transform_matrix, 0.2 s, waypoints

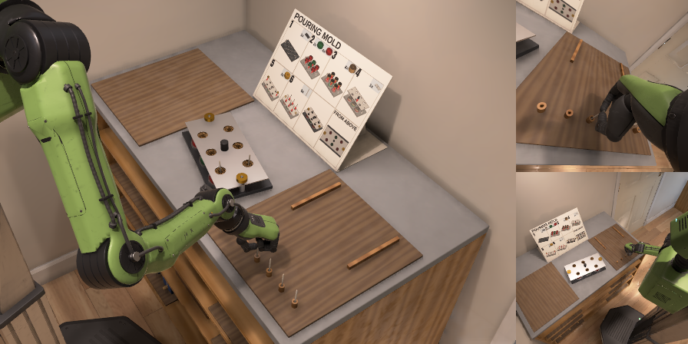R 328 -398 56, 0 0 -100, 82 -58 0, 0, tips 17 36 106, 19 52 108, 7 43 71, -10 41 63. Base. Camera -354 -900 1120, 58 43 -69, 61 -79 1
matrix: 0.577 0.817 -0.002 0.328 0.817 -0.577 -0.001 -0.398 -0.002 -0.001 -1.000 0.056; gripper: 0.000; thumb: 0.017 0.036 0.106; index: 0.019 0.052 0.108; middle: 0.007 0.043 0.071; ring: -0.010 0.041 0.063
base: 0.000 0.000 0.000

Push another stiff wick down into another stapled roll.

matrix: 0.632 0.775 0.002 0.328 0.775 -0.632 0.001 -0.398 0.002 0.001 -1.000 0.082; thumb: 0.017 0.037 0.105; index: 0.019 0.051 0.107; middle: 0.007 0.043 0.070; ring: -0.010 0.041 0.062
